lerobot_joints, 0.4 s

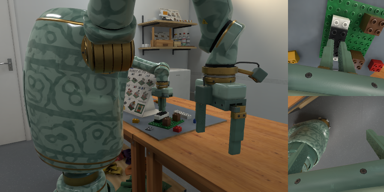R joints 13 137 -23 144 124 -50 46, 294 -373 206, 0 0 -100, 0 -100 0, 110. L joints 92 65 -99 116 -128 90 -121, 438 305 81, 0 -1 -100, 55 -84 1, 11. Torso joints 256. Base. Camera 21 -745 386, 28 94 -20, 96 -29 -1
{"right_j1.pos": 13.5, "right_j2.pos": 137.4, "right_j3.pos": -23.5, "right_j4.pos": 143.7, "right_j5.pos": 124.4, "right_j6.pos": -50.1, "right_j7.pos": 46.2, "right_grip.pos": 100, "left_j1.pos": 91.5, "left_j2.pos": 64.6, "left_j3.pos": -98.6, "left_j4.pos": 115.6, "left_j5.pos": -127.9, "left_j6.pos": 90.4, "left_j7.pos": -120.9, "left_grip.pos": 10, "t1.pos": 256.4, "forward.pos": 0.0, "left.pos": 0.0, "turn_left.pos": 0.0}

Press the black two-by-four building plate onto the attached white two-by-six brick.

{"right_j1.pos": 13.4, "right_j2.pos": 137.4, "right_j3.pos": -23.5, "right_j4.pos": 143.7, "right_j5.pos": 124.4, "right_j6.pos": -50.1, "right_j7.pos": 46.2, "right_grip.pos": 100, "left_j1.pos": 90.8, "left_j2.pos": 64.4, "left_j3.pos": -98.8, "left_j4.pos": 115.2, "left_j5.pos": -128.2, "left_j6.pos": 89.6, "left_j7.pos": -120.6, "left_grip.pos": 10, "t1.pos": 256.4, "forward.pos": 0.0, "left.pos": -0.1, "turn_left.pos": 0.0}
